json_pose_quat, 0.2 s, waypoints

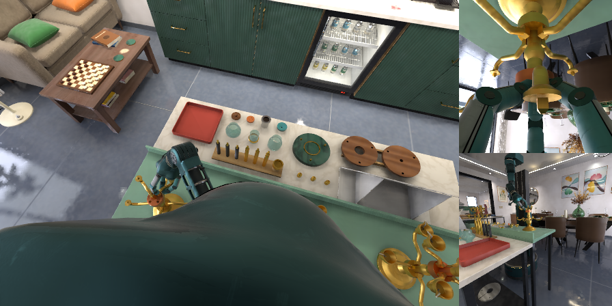R 235 326 986, -56 27 -79, -75 -58 33, 9, tips 0 -7 153, 8 5 154, -19 11 153. Base. Camera 91 18 1719, 44 13 -89, 28 -96 0
{"arm": {"position": [0.235, 0.326, 0.986], "rotation": [0.019, 0.826, -0.460, -0.326], "gripper": 0.009, "thumb": [0.000, -0.007, 0.153], "index": [0.008, 0.005, 0.154], "middle": [-0.019, 0.011, 0.153]}, "base": [0.000, 0.000, 0.000]}

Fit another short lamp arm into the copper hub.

{"arm": {"position": [0.235, 0.326, 0.985], "rotation": [0.020, 0.826, -0.460, -0.325], "gripper": 0.010, "thumb": [0.000, -0.010, 0.153], "index": [0.010, 0.006, 0.154], "middle": [-0.018, 0.010, 0.153]}}
